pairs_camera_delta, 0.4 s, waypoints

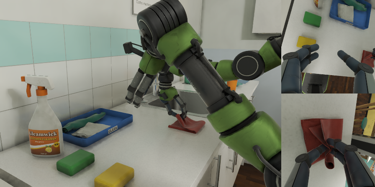R 187 101 1013, 54 83 -10, 70 -51 -51, 0, tips 0 -8 146, 12 5 148, -12 4 147. L -4 6 609, -33 77 55, 41 -41 82, 44, tips 0 31 145, 12 -30 147, -12 -30 147. Base. Camera 381, 1 -97 -24

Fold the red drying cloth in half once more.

R: position x=-3 y=+5 z=+3 rotation rx=+0.1 ry=+0.0 rz=+0.1 thumb thumb_x=+0 thumb_y=+13 thumb_z=-6 index index_x=+0 index_y=-12 index_z=-5 middle middle_x=+0 middle_y=-11 middle_z=-5 | L: position x=+0 y=+0 z=+0 grip=+1 thumb thumb_x=+0 thumb_y=+0 thumb_z=+0 index index_x=+0 index_y=+0 index_z=+0 middle middle_x=+0 middle_y=+0 middle_z=+0 | base forward=+0 left=+0 turn_left=+0.0
